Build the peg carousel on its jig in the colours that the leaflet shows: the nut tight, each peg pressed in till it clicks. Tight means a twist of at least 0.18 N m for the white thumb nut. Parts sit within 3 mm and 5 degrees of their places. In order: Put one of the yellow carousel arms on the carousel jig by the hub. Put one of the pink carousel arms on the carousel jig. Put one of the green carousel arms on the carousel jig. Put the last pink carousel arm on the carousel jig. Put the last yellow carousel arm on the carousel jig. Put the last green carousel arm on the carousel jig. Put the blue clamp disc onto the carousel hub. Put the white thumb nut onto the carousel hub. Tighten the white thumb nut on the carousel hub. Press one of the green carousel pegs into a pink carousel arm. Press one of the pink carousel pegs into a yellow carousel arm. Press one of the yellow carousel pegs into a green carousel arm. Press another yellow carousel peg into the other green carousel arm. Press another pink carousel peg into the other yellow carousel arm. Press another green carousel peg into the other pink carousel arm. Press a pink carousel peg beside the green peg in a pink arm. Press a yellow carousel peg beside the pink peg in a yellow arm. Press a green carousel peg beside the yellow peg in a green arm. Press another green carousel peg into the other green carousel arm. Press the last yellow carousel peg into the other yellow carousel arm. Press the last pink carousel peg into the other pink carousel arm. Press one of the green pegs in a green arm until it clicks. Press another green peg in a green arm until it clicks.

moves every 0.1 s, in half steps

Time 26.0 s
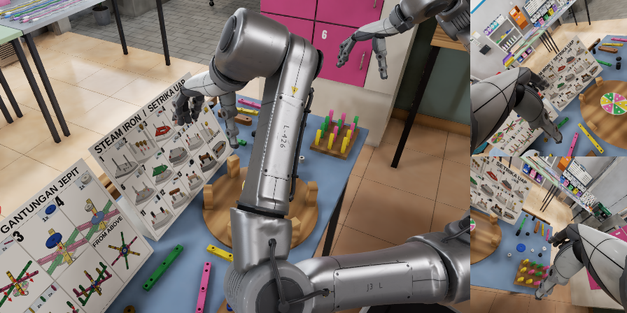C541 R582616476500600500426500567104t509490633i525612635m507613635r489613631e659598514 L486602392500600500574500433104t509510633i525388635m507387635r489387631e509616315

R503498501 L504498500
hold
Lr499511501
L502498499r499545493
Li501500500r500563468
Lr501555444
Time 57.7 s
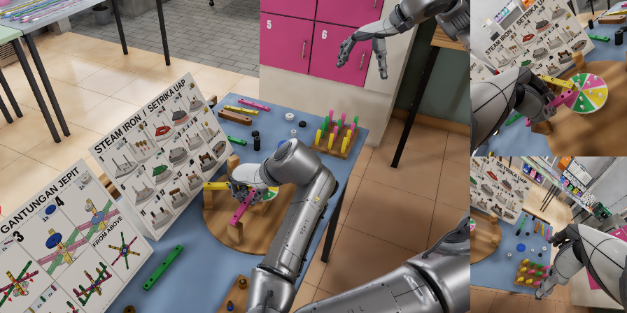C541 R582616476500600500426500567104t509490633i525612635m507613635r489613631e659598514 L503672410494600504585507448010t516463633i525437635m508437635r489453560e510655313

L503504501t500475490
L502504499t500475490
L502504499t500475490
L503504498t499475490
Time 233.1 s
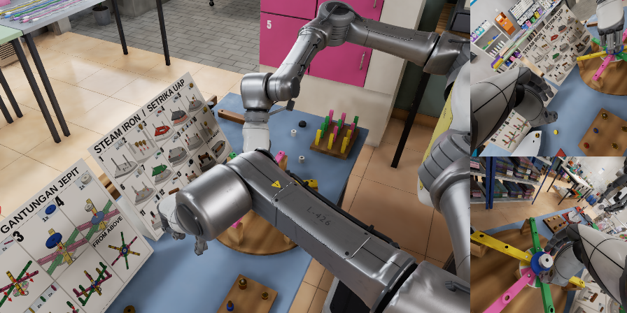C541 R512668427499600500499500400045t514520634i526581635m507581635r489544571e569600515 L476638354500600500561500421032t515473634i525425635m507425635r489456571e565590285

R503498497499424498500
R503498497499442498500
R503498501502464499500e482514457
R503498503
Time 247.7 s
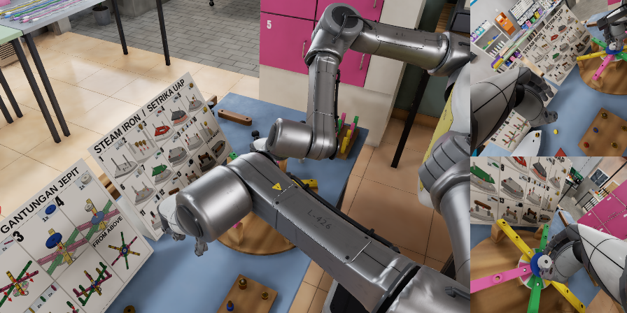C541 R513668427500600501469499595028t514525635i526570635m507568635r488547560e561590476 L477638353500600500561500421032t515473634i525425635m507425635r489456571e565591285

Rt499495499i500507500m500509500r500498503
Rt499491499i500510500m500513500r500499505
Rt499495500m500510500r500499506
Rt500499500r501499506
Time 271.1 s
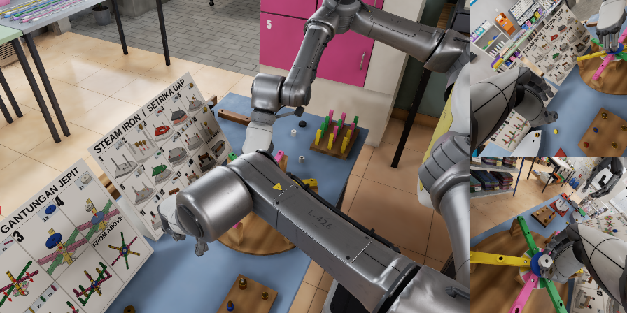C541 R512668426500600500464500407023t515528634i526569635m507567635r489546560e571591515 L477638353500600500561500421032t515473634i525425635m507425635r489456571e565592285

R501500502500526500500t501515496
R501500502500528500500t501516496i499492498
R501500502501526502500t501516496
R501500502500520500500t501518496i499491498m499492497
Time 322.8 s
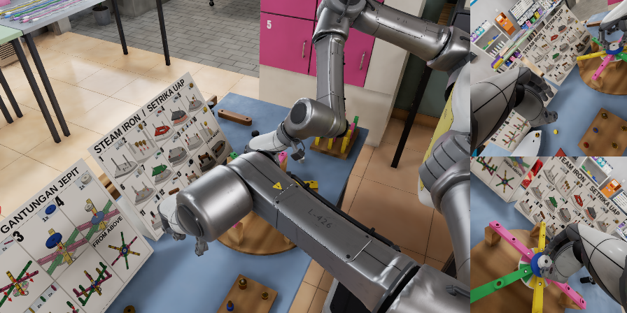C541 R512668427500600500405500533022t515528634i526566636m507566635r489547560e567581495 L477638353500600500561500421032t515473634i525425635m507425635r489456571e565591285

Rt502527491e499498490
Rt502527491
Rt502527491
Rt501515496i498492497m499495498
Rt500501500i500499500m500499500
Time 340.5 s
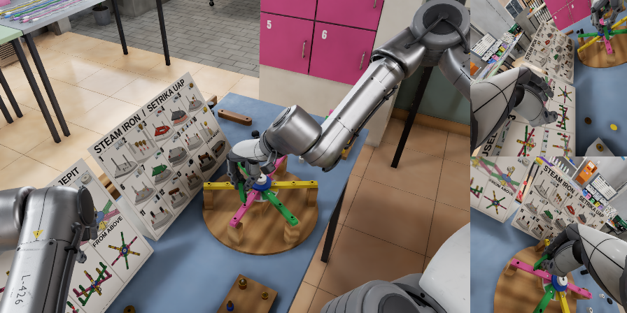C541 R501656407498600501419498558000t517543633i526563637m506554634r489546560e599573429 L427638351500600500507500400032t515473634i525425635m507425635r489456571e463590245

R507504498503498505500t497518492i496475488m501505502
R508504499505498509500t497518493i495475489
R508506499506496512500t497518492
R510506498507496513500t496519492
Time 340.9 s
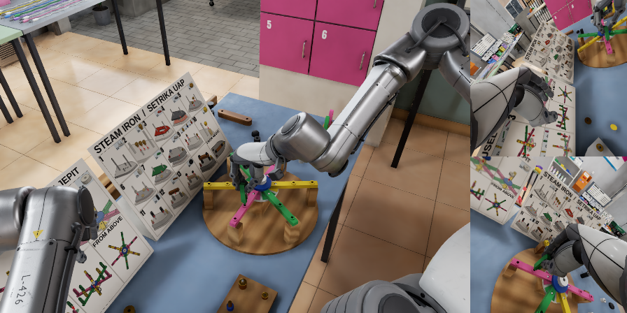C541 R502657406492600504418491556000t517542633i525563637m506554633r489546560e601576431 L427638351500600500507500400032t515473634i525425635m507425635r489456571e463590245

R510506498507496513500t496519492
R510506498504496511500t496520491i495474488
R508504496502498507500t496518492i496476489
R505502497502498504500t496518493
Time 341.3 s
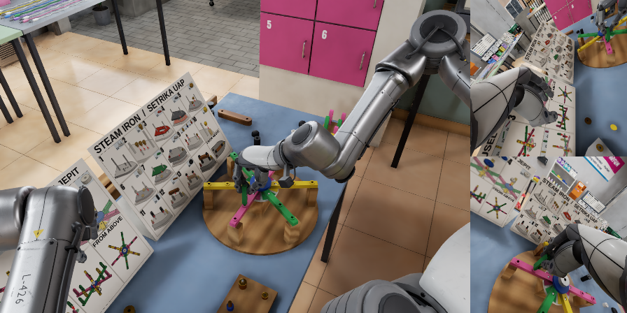C541 R503658406484598508418482554000t517542633i526562637m507556634r489546560e603581434 L428638351500600500507500400032t515473634i525425635m507425635r489456571e463590245

R504500498t496518493m500502502
Rt495518493m500503502
Rt495519492
Rt495519492
Rt495519492
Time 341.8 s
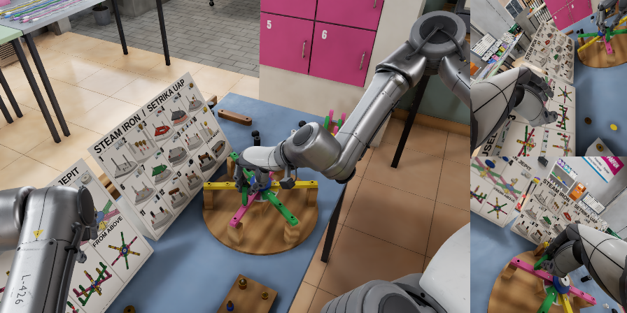C541 R503658406483598508417482553000t517542633i524562637m506554634r489546560e603581435 L428638351500600500507500400032t515473634i525425635m507425635r489456571e463590245

R503498500500504500500t495519492
R503498500502508501500t495519493
R501498498502512501500t494519493e482492488
R501498498501518498500t494519493
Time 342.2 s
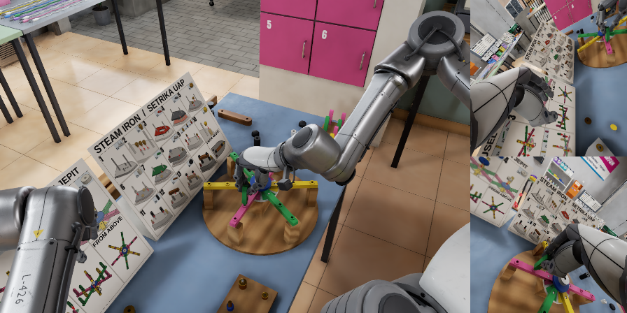C541 R503658406483598509421481558000t517542633i524562637m506554634r489546560e601580434 L428638351500600500507500400032t515473634i525425635m507425635r489456571e463590245

R501498498503520497500t494519492
R501500498503520497500t494521491i497475489
R501498498501514498500t493519492i497477490
R503498500500508500500t493519492
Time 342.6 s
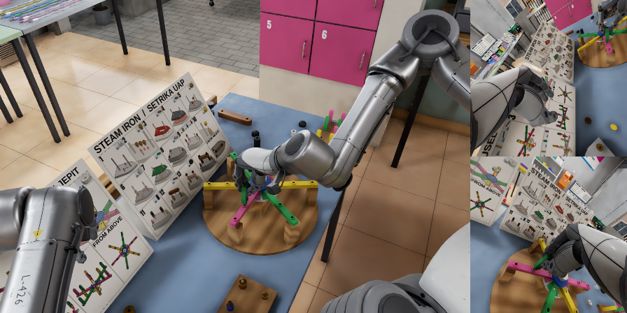C541 R503659406487598512429482568000t517542633i524563637m506554634r489546560e596579430 L427638351500600500507500400032t515473634i525425635m507425635r489456571e463590245

R503498500502504501500t493518492
Rt493518492
Rt492518492
Rt492518492i495479490
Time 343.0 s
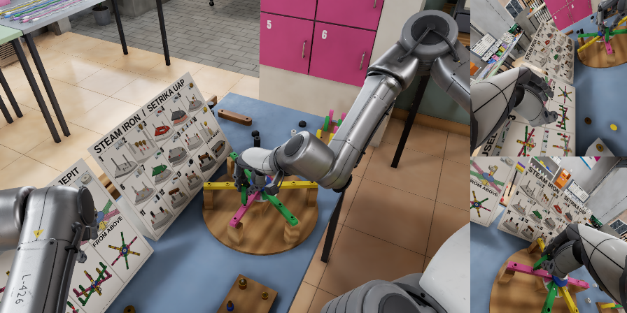C541 R503658406486598513430481569001t517542633i527561636m506556635r489546560e596579430 L428638351500600500507500400032t515473634i525425635m507425635r489456571e463590245

R503498497500502500500t492519492m500501500
R503498497500510497500t493519492i493480491
R503500497500518497500t495520492i491487494m499490493
R503502497501520498500t495521492i491484493m499491495
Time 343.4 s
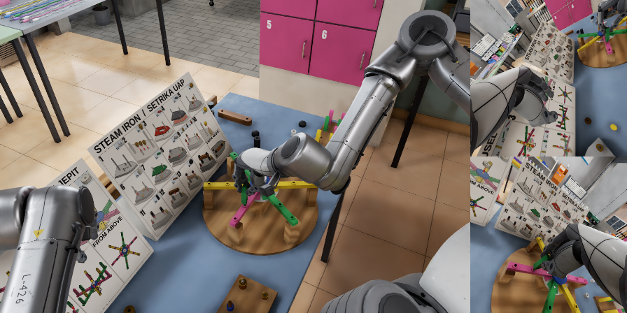C541 R503659406489598513435483574001t517541633i526561636m506556634r489546560e593578428 L428638351500600500507500400032t515473634i525425635m507425635r489456571e463590245

R503504497503518500500t494521491i495478490m500494496
R503504500500514500500t494521492m500497499
R503508500500510500500t495525490i494477489m500496498
Rt497526489i489483492m500493496
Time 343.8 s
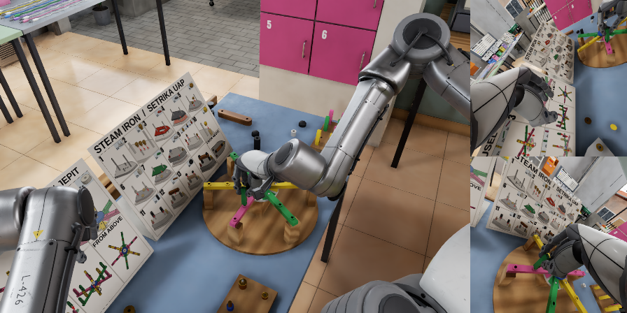C541 R503660406490598515444482581000t517543633i532559635m506552632r489546560e589579426 L428638351500600500507500400032t515473634i525425635m507425635r489456571e463590245

Rt497527488i489479490m500494496
Rt496526488i493473487m500497497
Rt496525489m499498499
R504500501500498500500t496526488i492472487m499496498
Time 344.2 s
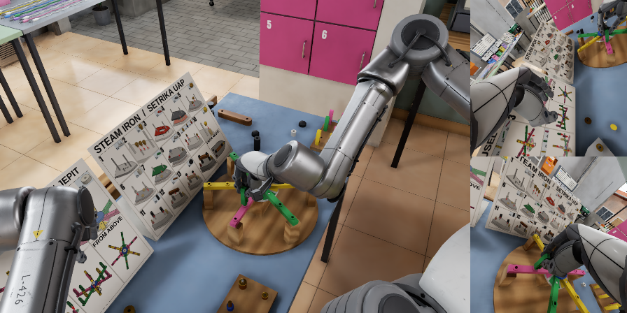C541 R503660406490598515444482581000t517543633i527563637m506550631r489546560e589579426 L427638351500600500507500400032t515473634i525425635m507425635r489456571e463590245

R506502502497492503500t496526488e512502510
R507502503495486506500t496526488i493471486
R509504502t496526488
R506506502499496502500t496527488
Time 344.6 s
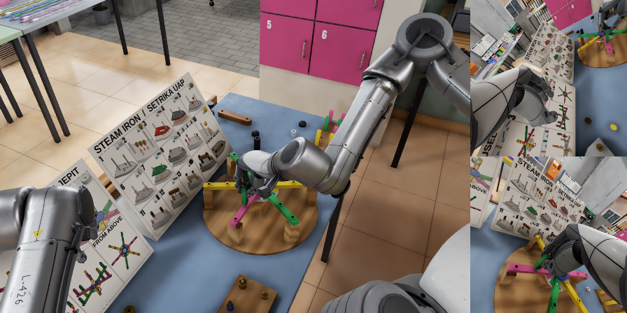C541 R504660406486598512439482577000t517543633i527562637m506549631r489546560e593580429 L428638351500600500507500400032t515473634i525425635m507425635r489456571e463590245

R502508501t496526488
R502510501t496526488
R504510501t496526488
R504510501t495526488i492471486m500497499
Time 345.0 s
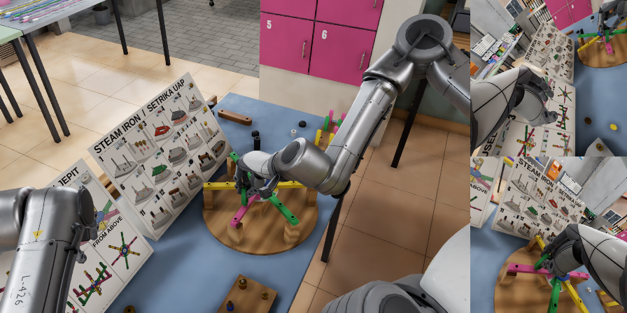C541 R503661406486598512439482577000t517543633i527562637m506550631r489546560e593581429 L428638351500600500507500400032t515473634i525425635m507425635r489456571e463590245

Rt495526488
R503506500t495526489
Rt495526488
Rt495526488
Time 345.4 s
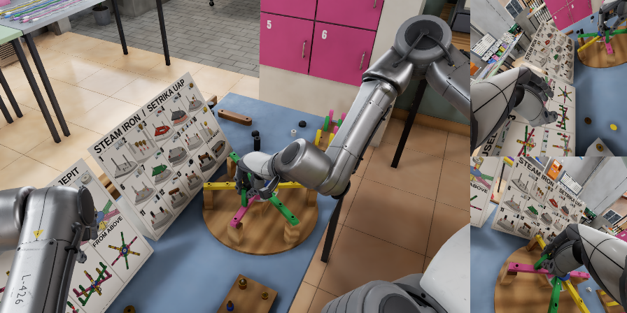C541 R503661406486598512439482577000t517543633i527562637m506549631r489546560e593581429 L428638351500600500507500400032t515473634i525425635m507425635r489456571e463590245

Rt495526488
Rt495526488
R503500500t495526488
R503498500t495526488
R504494501t495526488
R504492501t495526489m500498498
Rt494518493i493476489m500501500r500501500
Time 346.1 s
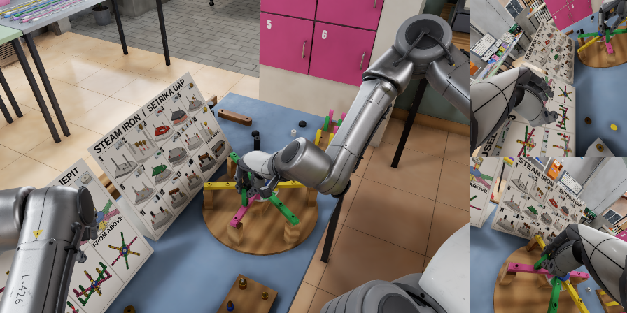C541 R504661406486598512439482577000t517543633i527562637m506549631r489546560e593581429 L427638351500600500507500400032t515473634i525425635m507425635r489456571e463590245

Rt494517493
Rt494518493
Rt494518493i491478490
R503498497500504500500t495516494i492482492m500501500
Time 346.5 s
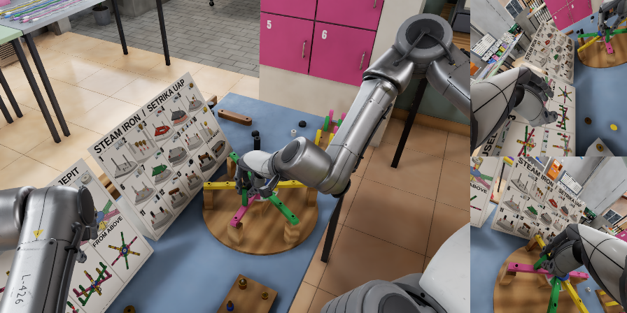C541 R504660406487598512439482577000t517542633i530559636m506550631r489547560e593580429 L428638351500600500507500400032t515473634i525425635m507425635r489456571e463590245

R503500497502518501500t495514495i492484493m500502501
R500500497502526501500t496513496i491485494
R500500497500518500500t495513495
Rt496512496m501503501e490496490
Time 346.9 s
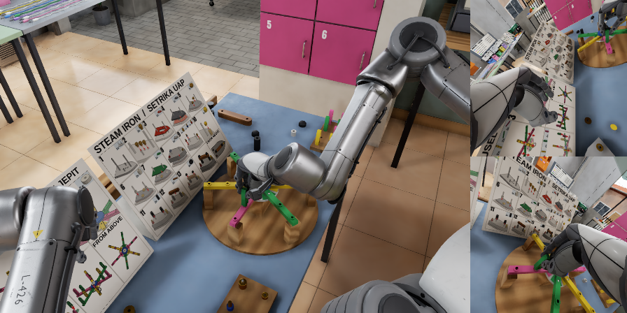C541 R503661406488598514449482584000t517542634i527562637m506550631r489547560e589581426 L427638351500600500507500400032t515473634i525425635m507425635r489456571e463590245

Rt496508498i497486495m501505503
Rt497507498i498486495m501506503
R504498501500496500500t497506498i498487495m501507503
R503500500500486500500t497506498
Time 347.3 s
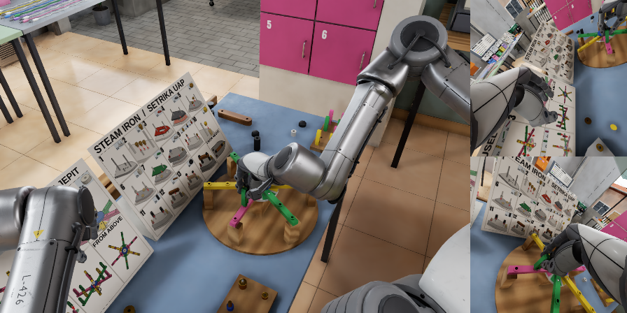C541 R503661406488598514450482585000t517542634i528562637m506551632r489547560e589580426 L428638351500600500507500400032t515473634i525425635m507425635r489456571e463591245

R503500500500480500500t497506498m500505502
R504498501t497506498i495486495
R504498501500496500500t497505498
Rt497505498
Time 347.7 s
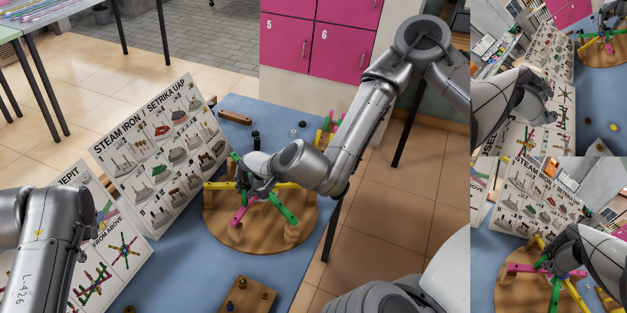C541 R504661406487598513441482579000t517542634i527563637m506552632r489547560e592580428 L428638351500600500507500400032t515473634i525425635m507425635r489456571e463591245

Rt497505499i496487496
Rt498504499i498492497m500503502
Rt500501500i500498500m500501501
Rt500499500i500500499m500501500
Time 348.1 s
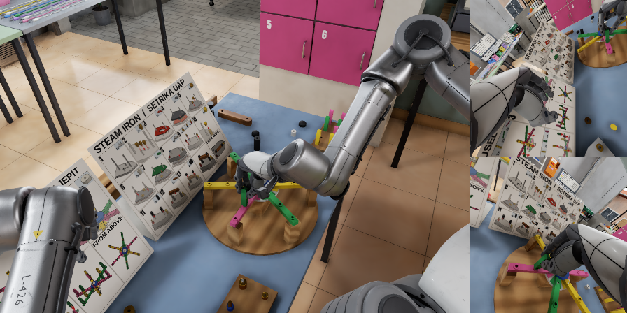C541 R503661406487598513441482579000t517542634i528564637m506552632r489547560e592580428 L428638351500600500507500400032t515473634i525425635m507425635r489456571e463591245

Ri499500500
Rt500498500i499500499m500502500
Ri499500500
Rt499496500i500503499m500506501
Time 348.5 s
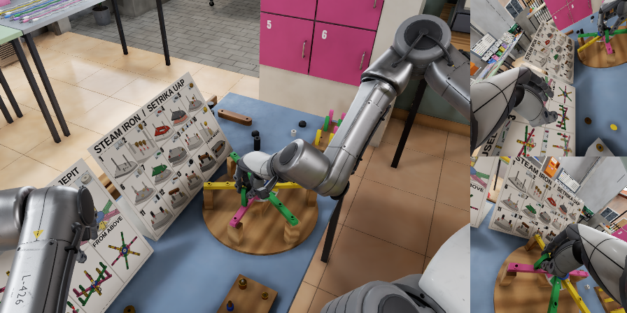C541 R504661406487598513441482579003t517540634i527566637m506552631r489547560e592580428 L427638351500600500507500400032t515473634i525425635m507425635r489456571e463591245

Rt499492500i499507499m501514503r500498504
Rt498489500i499511498m501522503r500499505
Rt498488500i498510499m501521503r500499506
Rt498488500i499508499m500514501r500499506
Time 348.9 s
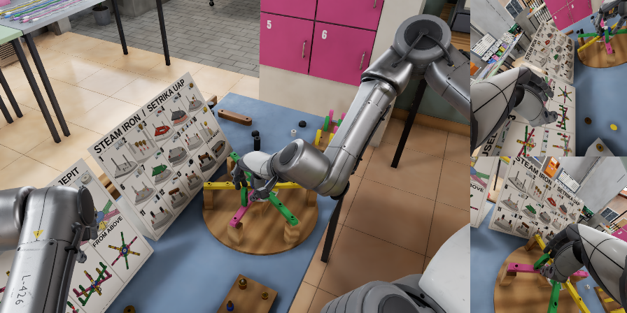C541 R503661406487598513441482579028t515529634i526576635m507573634r489546565e592580428 L428638351500600500507500400032t515473634i525425635m507425635r489456571e463591245

Rt498488500i500507500m500510501r500499505
Ri500506500m500506500r500498504
Rr500499503
Rt500499500m500502500
hold
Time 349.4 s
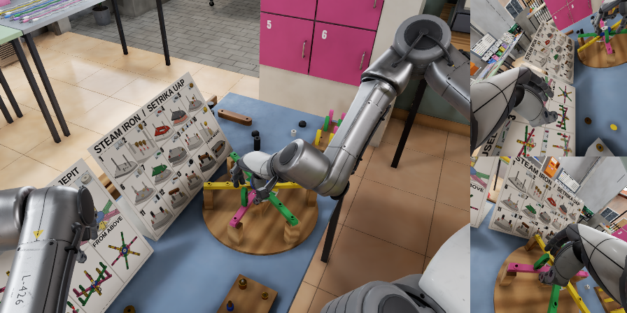C541 R503661406487598513441482579049t513518634i525583635m507583635r489544571e592580428 L428638351500600500507500400032t515473634i525425635m507425635r489456571e463591245

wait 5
R503494500
R503486500
R503476500
R503468500
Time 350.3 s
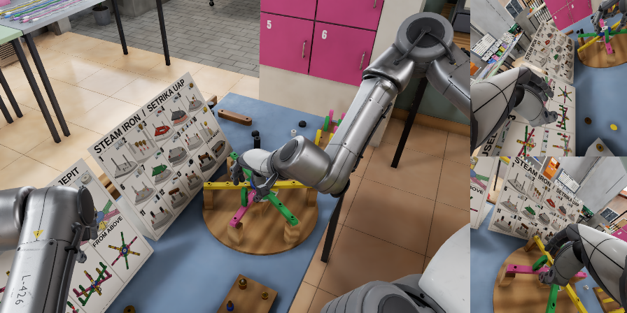C541 R503659406487598513441482579049t513518634i525583635m507584635r489544571e593579428 L427638351500600500507500400032t515473634i525425635m507425635r489456571e463591245

R501456498498496499500e512470494
R502450504497490495500
R511452519492482491500
R519460528489476488500
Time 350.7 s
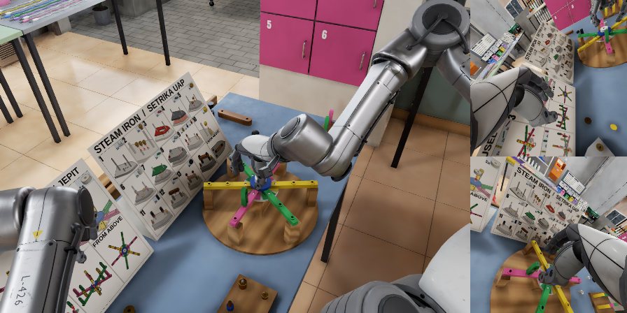C541 R504649408490599509435487575049t513518634i525584635m507584635r489544571e599572429 L427638351500600500507500400032t515473634i525425635m507425635r489456571e463591245

R522474533492476488500
R520484532493478489500
R517490529492482491500
R514492524495488493500
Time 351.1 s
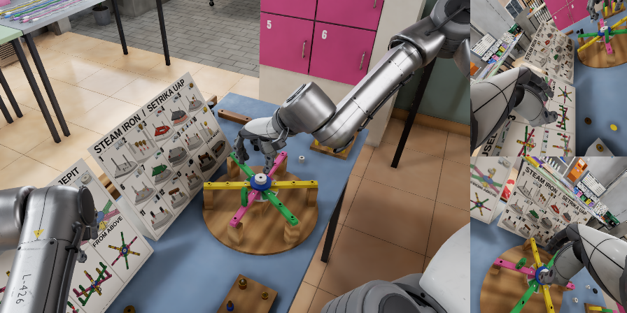C541 R508645415498600501423498563049t513518634i525584635m507584635r489544571e609570433 L428638351500600500507500400032t515473634i525425635m507425635r489456571e463591245

R512494517498492496500e512494502
R509498508
R506498502
R503498500500500500500
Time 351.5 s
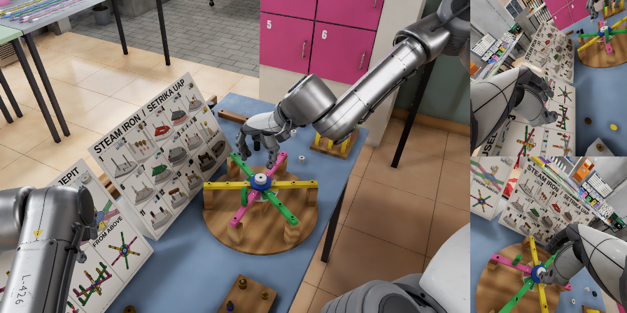C541 R510645417500600500420500560049t513518634i525584635m507584635r489544571e612570433 L428638351500600500507500400032t515473634i525425635m507425635r489456571e463591245

R503498500
hold
Ri500501500
Rt499495501i499506502m499493497
Rt498486502i496516502m499477484
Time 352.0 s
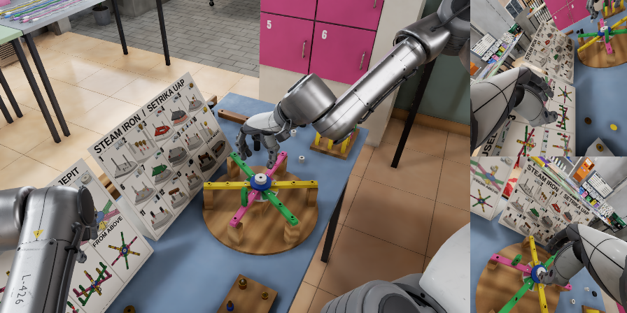C541 R510645418500600500420500560052t513515635i525588637m506580633r489544571e612569433 L428638351500600500507500400032t515473634i525425635m507425635r489456571e463591245

Rt496478500i494522500m499466463
Rt497478498i494521497m500473454
Rt498485497i495513497m501487464
Rm501496485
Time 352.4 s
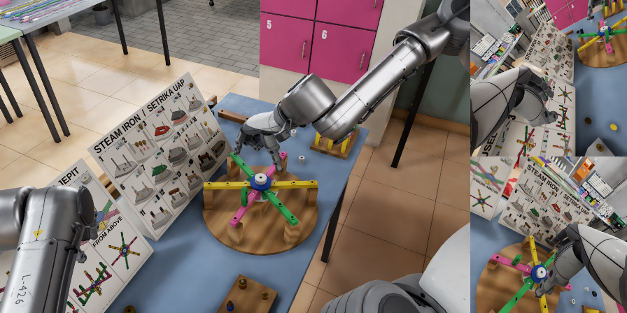C541 R510645418500600500420500560072t509492633i518612634m506547584r489544571e612569433 L428638351500600500507500400032t515473634i525425635m507425635r489456571e463591245

Rm501499494
Ri499500500m500500497
R503498500t501505501i499498501
R507498503t501509501i499494501
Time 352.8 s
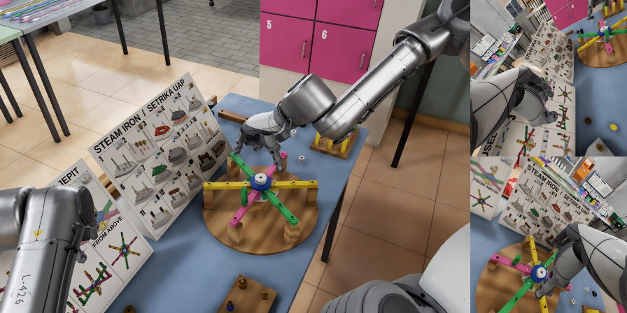C541 R510645418500600500420500560070t509493633i516611635m506547581r489544571e612569433 L427638351500600500507500400032t515473634i525425635m507425635r489456571e463591245

R512500510t502511501i500491501
R516502521t502511500i500490500
R523502532t502511500i500490500
R532500544500498500500t502511500i500490500
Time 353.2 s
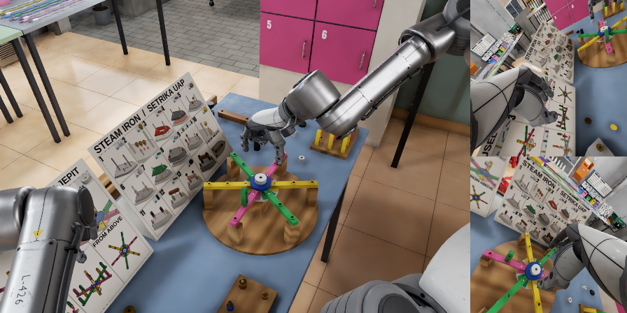C541 R514645423500600500420500560049t511507634i516598635m506547581r489544571e616571435 L427638351500600500507500400032t515473634i525425635m507425635r489456571e463591245

R538500554t502511500i500490500
R545502565500498500500t502511500i500489500e551508516
R553504571t502510500i500489500e560508515
R559504576500498500500t501509500i500489500e566512514
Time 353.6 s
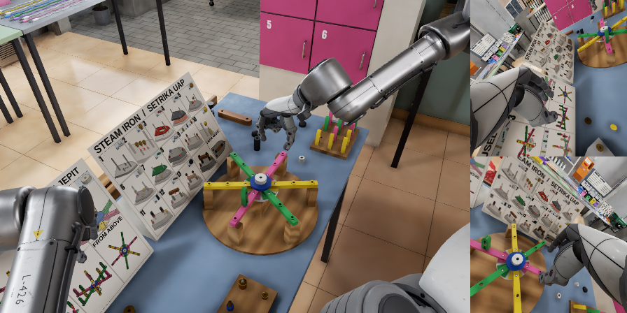C541 R524646438500600500419500559030t514520634i516584635m506547581r489544571e628572439 L428638351500600500507500400032t515473634i525425635m507425635r489456571e463591245

R562504579500496500500t501507500i500489500e567512513
R561504580t501506500i500489500
R560506582500498500500t501507500i500495500
R558508581500496500500t501503500i500495500
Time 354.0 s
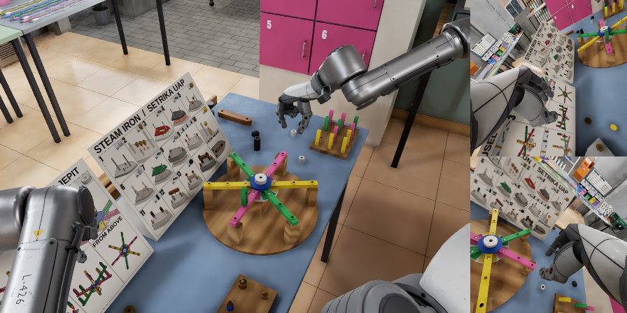C541 R536648456500600500417500556016t515528634i517574636m506547580r489544571e643575441 L428638351500600500507500400032t515473634i525425635m507425635r489456571e463591245

R557508582500496500500t501503500i500496500e547512502
R560508582500496500500t500499500i500499500e541508500
R558506581500496500500t500504499i500495499m500500499r500500499e538510500
R560506579t500501500i499499500m500501500r500499500e534512502
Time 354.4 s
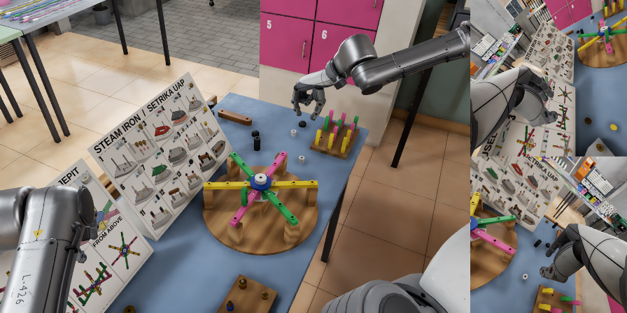C541 R549650475500600499416501554012t515530634i517570635m506547580r489544571e654578441 L428638351500600500507500400032t515473634i525425635m507425635r489456571e463591245

R560506579502498501500i500498500m501500500e527514501
R556504581502496501500t500505499i501494498m500500499r500500499
R553506581501496498500t500500501i500499500m500500501r500501500
R553512581501496498500t500500501i499501500
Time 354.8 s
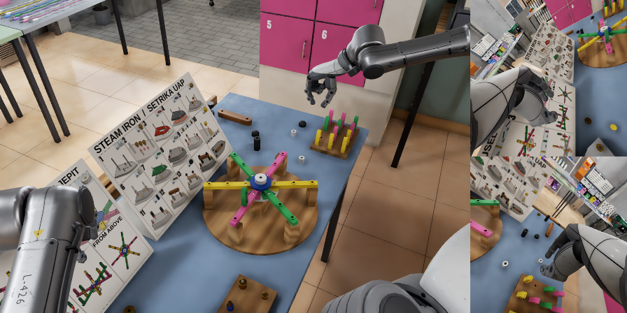C541 R560651493500600500414500551009t515532634i517567635m507547580r489544571e660581442 L428638351500600500507500400032t515473634i525425635m507425635r489456571e464591245

R556518581i499504501m500500501r500500501
R557526576502498501500e504532511
R555532572502496501500e498536512
R553536571e494544513
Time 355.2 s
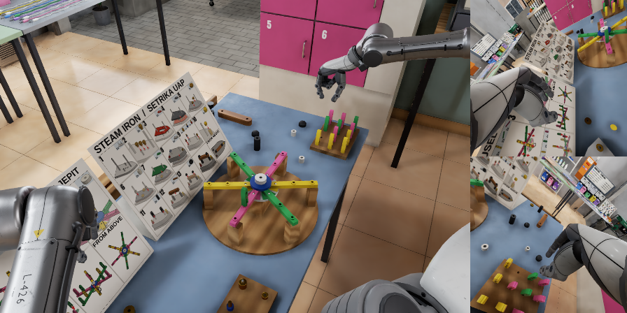C541 R572658510500600500413500549012t515530635i516570635m507547581r489544572e661588444 L428638351500600500507500400032t515473634i525425635m507425635r489456571e464591245

R548540565501498498500e492546514
R539542550e487544513
R530542537e487540510
R519538521e490534510
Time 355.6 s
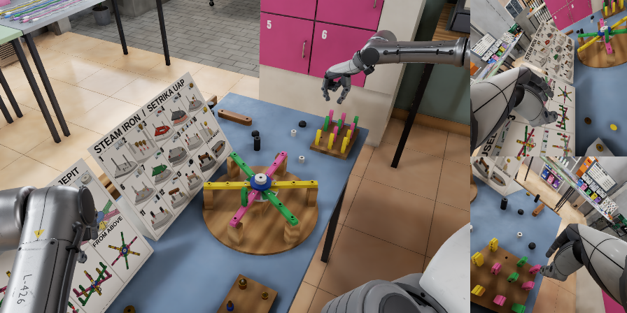C541 R580668520501600500412501548012t515531635i516570635m507547581r489544572e660597446 L428638351500600500507500400032t515473634i525425635m507425635r489456571e464591245

R508530509502498501500e489522507
R503522503
R503514500
hold
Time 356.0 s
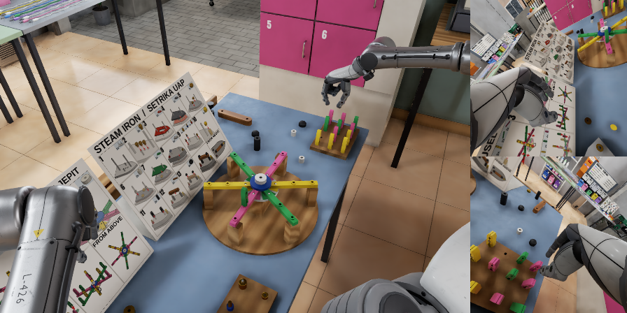C541 R580672521500600500412500547012t515531635i516570635m507547581r489544572e659600447 L428638351500600500507500400032t515473634i525425635m507425635r489456571e464591245

hold
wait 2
R501500498t501502499
R501504498t501504499i500499500
R503510497t501508498i501494499m500500498r500500499
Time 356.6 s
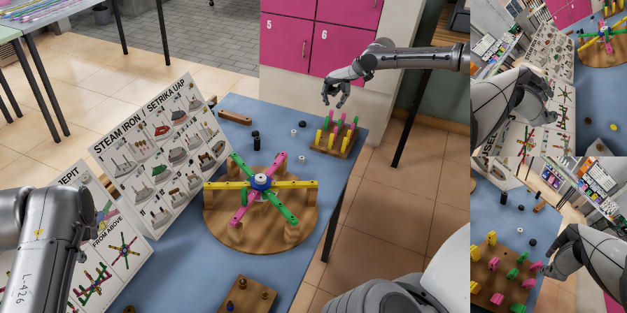C541 R580673521500600500412500547010t516532634i516570635m507547581r489544572e659601447 L428638351500600500507500400032t515473634i525425635m507425635r489456571e464591245

R503516497t500499500i499500500m500500499r500500499
R500522497t500504499i500496499
R500524497t499497501i499501501m500500501r500500501
R501522498r500500501
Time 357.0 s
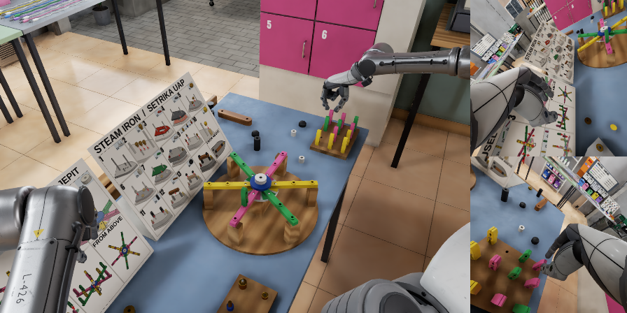C541 R580678521500600500412500547005t516536633i517566635m507547580r489544571e659603447 L428638351500600500507500400032t515473634i525425635m507425635r489456571e464591245

R501518498
R501512498
R501508498
hold
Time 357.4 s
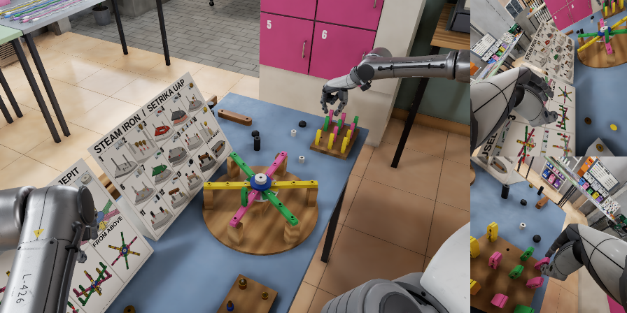C541 R580681521500600500412500547008t516533634i516568636m507547580r489544572e658605448 L428638351500600500507500400032t515473634i525425635m507425635r489456571e464591245

hold
hold
Rt501504500i501495500
Rt501505500i501493500
Rt501505500i501493500
